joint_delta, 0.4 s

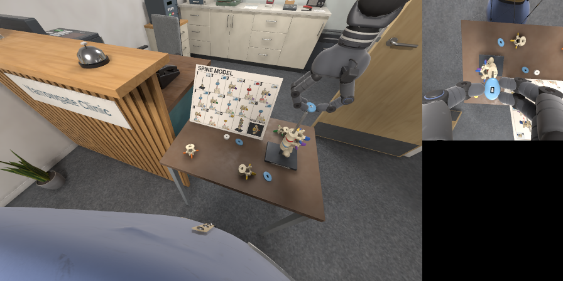R joints 138 31 -115 123 -70 35 85, 592 -101 286, -1 0 -100, -8 100 0, 24, tips 0 -26 159, 15 20 160, -15 22 160. Torso joints 525. Base. Camera 124 28 575, 57 27 -78, 43 -90 0

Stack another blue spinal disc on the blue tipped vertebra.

R497499493506510491506485t500504498i500498499m500498500 B500500500
